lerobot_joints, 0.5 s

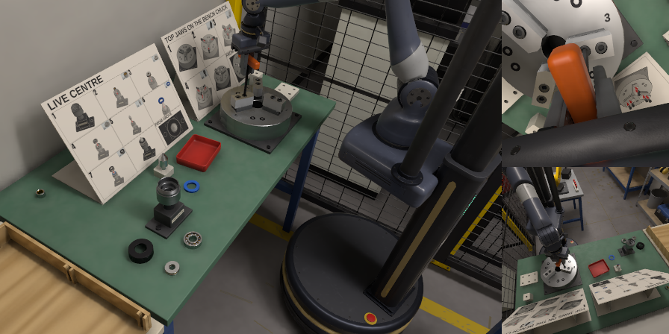R joints -31 39 72 0 69 -139, 496 268 217, 0 1 -100, 16 99 1, 20. Torso joints 529. Base. Camera -291 1123 863, 47 -57 -67, -70 -71 11
{"j1.pos": -31.3, "j2.pos": 38.8, "j3.pos": 71.5, "j4.pos": 0.3, "j5.pos": 69.4, "j6.pos": -139.5, "grip.pos": 18, "t1.pos": 528.6, "forward.pos": 0.0, "left.pos": 0.0, "turn_left.pos": 0.0}

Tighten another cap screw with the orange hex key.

{"j1.pos": -31.4, "j2.pos": 39.3, "j3.pos": 71.7, "j4.pos": 0.1, "j5.pos": 68.9, "j6.pos": -100.6, "grip.pos": 0, "t1.pos": 528.6, "forward.pos": 0.1, "left.pos": -0.2, "turn_left.pos": 0.0}
